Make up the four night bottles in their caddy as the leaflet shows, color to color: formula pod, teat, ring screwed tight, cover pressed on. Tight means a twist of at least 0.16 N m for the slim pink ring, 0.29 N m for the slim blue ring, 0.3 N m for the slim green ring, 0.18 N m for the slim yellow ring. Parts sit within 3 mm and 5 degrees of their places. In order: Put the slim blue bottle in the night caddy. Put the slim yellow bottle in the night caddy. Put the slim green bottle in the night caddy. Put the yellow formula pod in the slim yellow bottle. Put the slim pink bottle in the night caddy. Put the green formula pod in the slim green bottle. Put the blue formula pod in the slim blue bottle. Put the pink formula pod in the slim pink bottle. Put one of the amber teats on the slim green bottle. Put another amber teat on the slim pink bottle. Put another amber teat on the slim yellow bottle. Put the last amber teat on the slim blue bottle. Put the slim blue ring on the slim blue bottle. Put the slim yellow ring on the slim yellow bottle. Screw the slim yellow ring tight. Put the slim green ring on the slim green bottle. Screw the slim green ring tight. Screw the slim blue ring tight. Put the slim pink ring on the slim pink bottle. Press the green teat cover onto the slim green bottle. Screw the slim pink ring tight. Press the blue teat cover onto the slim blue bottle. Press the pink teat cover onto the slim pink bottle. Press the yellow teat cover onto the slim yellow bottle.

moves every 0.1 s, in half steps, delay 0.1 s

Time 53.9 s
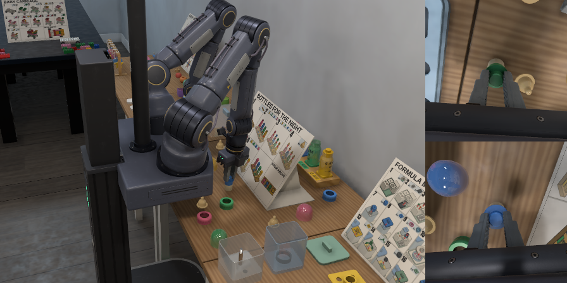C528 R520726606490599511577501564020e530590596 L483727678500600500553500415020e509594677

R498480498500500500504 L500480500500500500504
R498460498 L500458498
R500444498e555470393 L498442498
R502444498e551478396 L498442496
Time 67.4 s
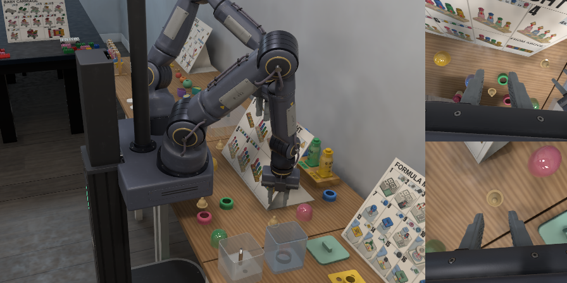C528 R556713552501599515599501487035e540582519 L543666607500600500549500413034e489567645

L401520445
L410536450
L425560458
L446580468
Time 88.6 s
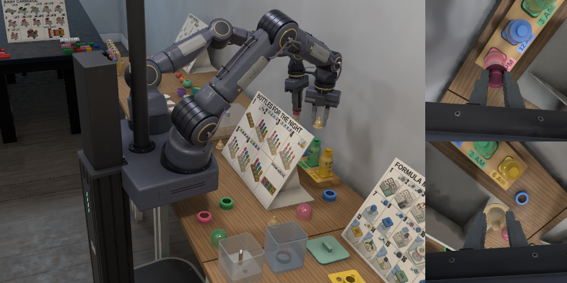C528 R597677617499600500592501460027e545581569 L591690683511599491436500423020e507614682

R498524500 L498498498
hold
hold
hold
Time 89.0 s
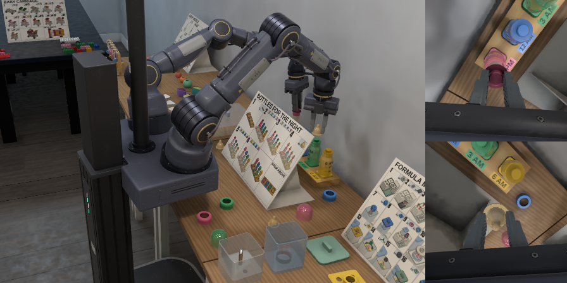C528 R597682617499600500592501460027e547583571 L591691683511599491436500424020e507615682

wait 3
R498498498
hold
hold
L494516501
L492536501
L494548501
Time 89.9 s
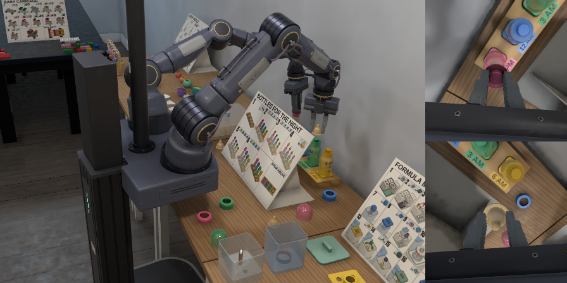C528 R597682617499600500592501460027e547583571 L590693683511599491436500424020e507615683

L496546500
L496544500
L498540502500500498515
L498522502
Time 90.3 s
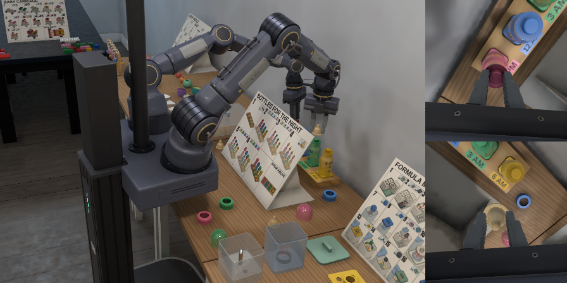C528 R597682617499600500592501460027e547583571 L590703684511599490436500424020e508620684

L498506500
hold
R498500502
R502506518 L498490498
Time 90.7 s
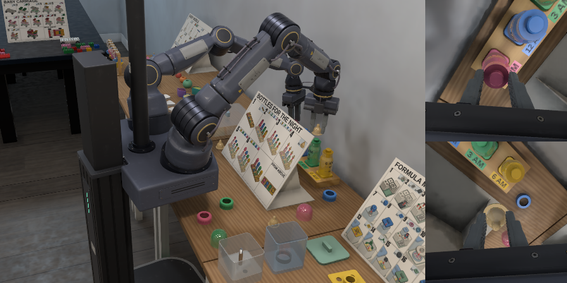C528 R597682617499600500592501460027e547583571 L590705684512599490436500424035e509621684

R506516540 L496480498
R513530565 L490466505
R519540582 L481460514500498502500
R519542582 L462468538502496502500
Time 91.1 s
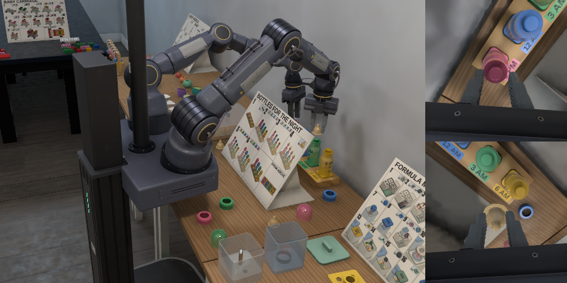C528 R599686627499600500592501460027e550588577 L589700685512599490436500423035e508619684

R519540576 L442482559502494502500
R512530557 L428498572502492504500
R506520540 L424508577502492504504e449488548
R504510520 L418512575502492504500
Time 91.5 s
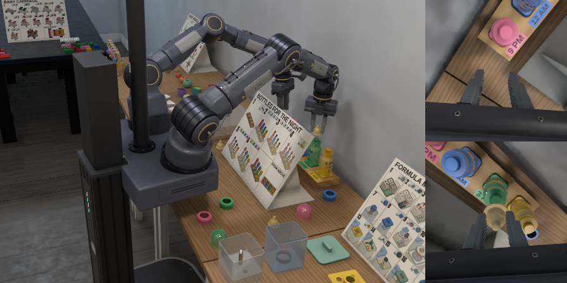C528 R603694642499600500592501460027e553602590 L577698698510599493440500420035e499612691

L413512570502492504500
L405512555503490506500
L398514539503490506500
L395514512505490506500
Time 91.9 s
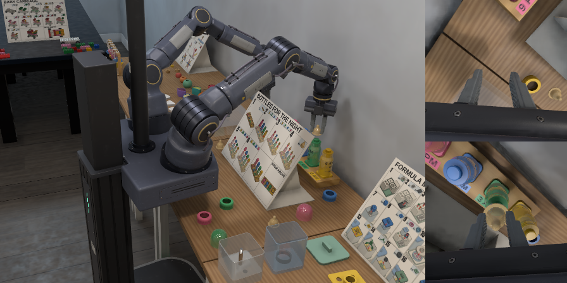C528 R604695644499600500592501460027e554605592 L558701711508600495445500416039e487607700

L394514486505488506500
L401512459503488506500
L407510442503490506500
L414510431502492504500
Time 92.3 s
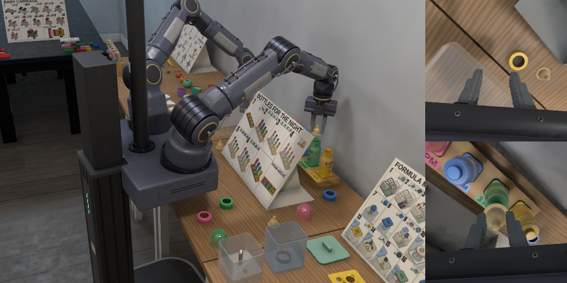C528 R604695644499600500592501460027e554605592 L537704707504600498452500412039e475597701

L420512430500492504506e480466482
L426522432501492506500e492478485
L430532435501494506500
L446548446500494504500
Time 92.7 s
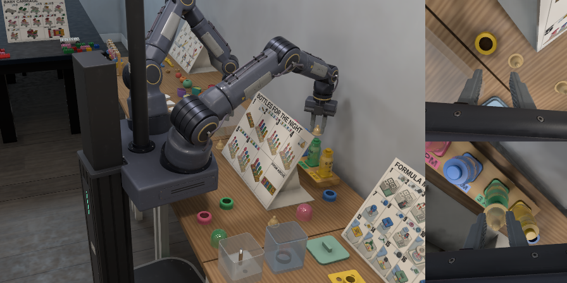C528 R604695644499600500592501460027e554605592 L520708694501600500457500410039e471588697

L462558462
L477556478
L491540489
L495522494
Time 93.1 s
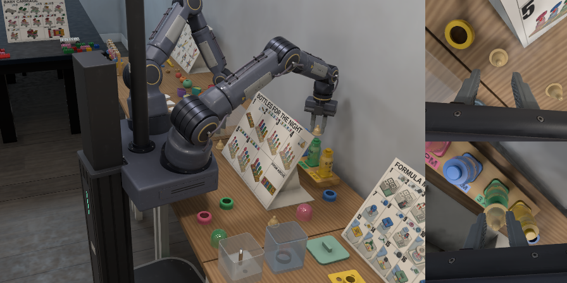C528 R604695644499600500592501460027e554605592 L513720687500600500459500409045e477591695

hold
hold
L500498498
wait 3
L500498498
R500500496
hold
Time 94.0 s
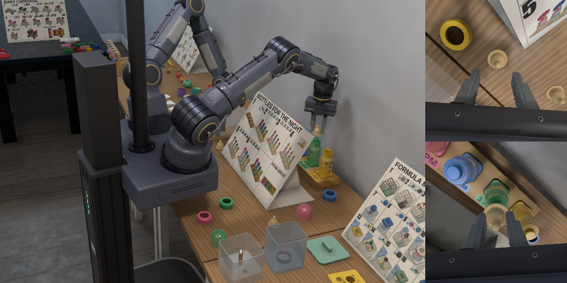C528 R604695644499600500592501460027e554605592 L513721687500600500459500409045e479592695

hold
R498498498 L500500498
R498504498 L501508494
R500516500 L501524490
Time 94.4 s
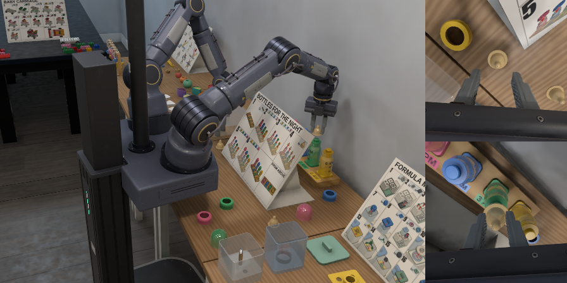C528 R604695643499600500592501460027e554605591 L513721687500600500459500409045e479592695

R500526498 L501542490
R500526496 L501554494502498500500
R500524496 L500554496
R500522496 L498542498
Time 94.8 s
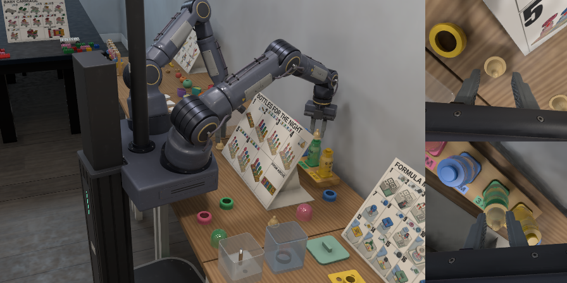C528 R604700643499600500592501460027e555608592 L514730685500600500460500409045e487598694

R500516496 L498526500
hold
R498500498 L500500498
hold
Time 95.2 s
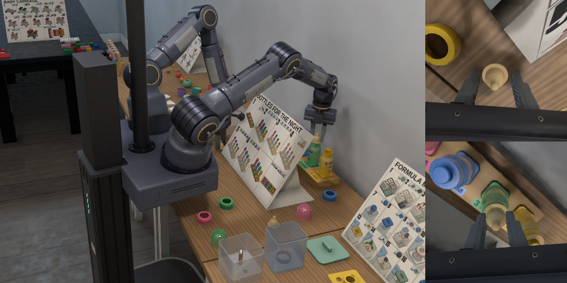C528 R604704643499600500592501460027e555609593 L514736685500600500460500408045e492602693

L498498498500500500478
L498498498
hold
hold
hold
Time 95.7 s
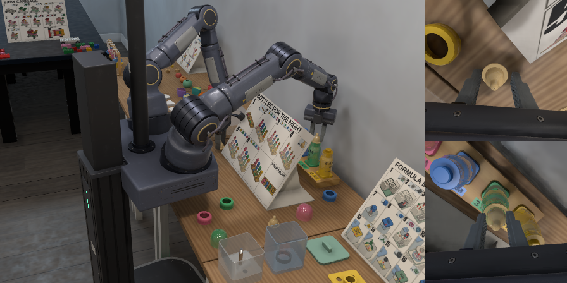C528 R604704643499600500592501460027e555609593 L514736685500600500460500408035e492602693

hold
L500494498
L500486498500500500493
L500470496500500500504
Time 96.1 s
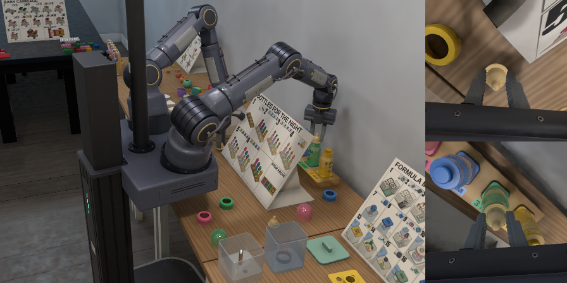C528 R604704643499600500592501460027e555609593 L514735685500600500460500408028e492602693

L500448496
L500440498
L498446498
L500464498
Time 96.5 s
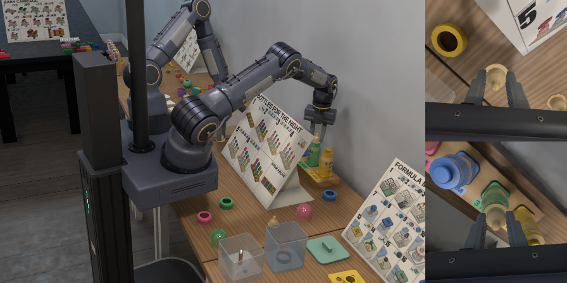C528 R604704643499600500592501460027e555609593 L514725685500600500460501408028e485595693

L500482498
hold
hold
hold
R498500498500500500515 L502476500
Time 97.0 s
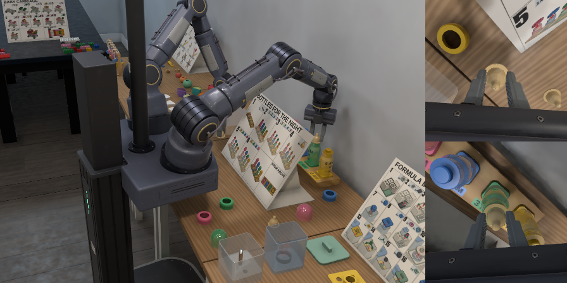C528 R604704643499600500592501460027e555609593 L514722685500600500460500408028e482592693

L507450505
L523428522
L543422540
R500498498 L560442556
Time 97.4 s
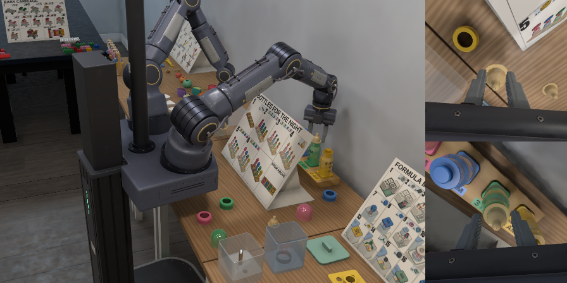C528 R604704643499600500592501460042e555610593 L518711688500600500460501408028e475587693

L576464566
L582484571
L587490573
R498490500 L594488564e546560519
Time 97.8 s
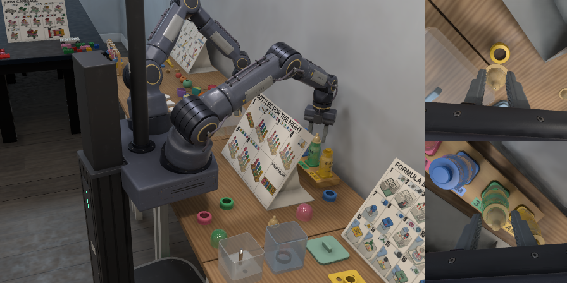C528 R604704643499600500592501460042e556610593 L534704702500600500460500408028e475591696

R500480500 L602484547
R500462500 L605480521502498500500
R500446496 L610476492
R500428478 L606480462
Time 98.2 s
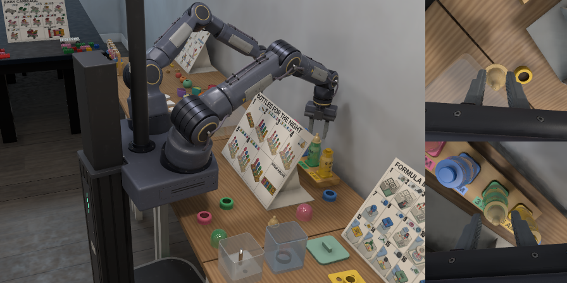C528 R604698644499600500592501460042e555608592 L556701710499600500460499408028e486603698

R503424455 L596486441
R508440427500502500500 L589490430
R514464404 L586490426
R514484394500502500500 L576492427
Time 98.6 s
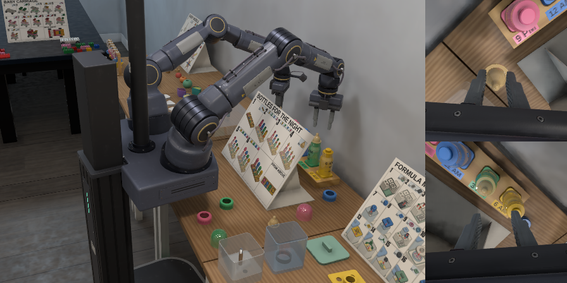C528 R606685632500600500591500459042e553597584 L576698698499600500460500408028e502611688

R516490388500502500500 L569490428
R514492388500502500500 L548492444500498498500
R514490386500502500500 L532492462
R501490385500502500500 L514496482
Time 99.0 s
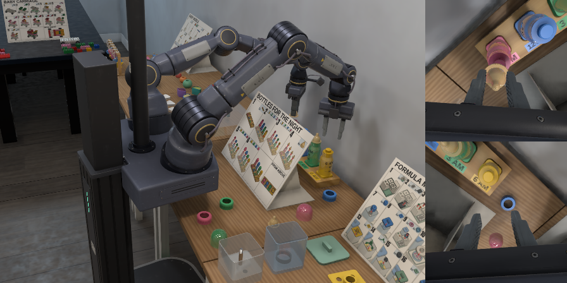C528 R609683609500600501591501458042e553588570 L589696685500600500461500408028e513619676

R487492385
R466494389498504500500
R446494397 L496498500
R426492410500502500500
